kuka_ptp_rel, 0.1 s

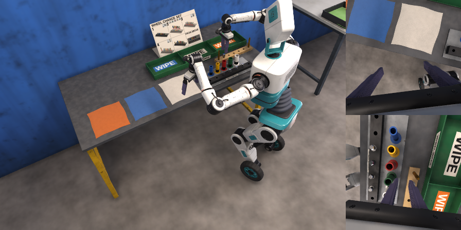R joints 109 27 -93 85 -73 97 -9, 492 -119 962, 0 0 -100, 93 -38 0, 33. L joints 120 77 -88 106 -81 107 -149, 414 410 1019, 21 0 -98, 0 -100 0, 128. Torso joints 260. Base. Camera -424 1416 2264, 47 -46 -76, -76 -64 -8

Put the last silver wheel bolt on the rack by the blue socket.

R: PTP_REL {A1 0.24, A2 1.05, A3 -1.69, A4 -1.38, A5 0.02, A6 -0.83, A7 -2.78}
L: PTP_REL {A1 0.10, A2 -0.12, A3 0.06, A4 -0.13, A5 0.06, A6 0.15, A7 0.01}
SET_torso({t1 -1.1})
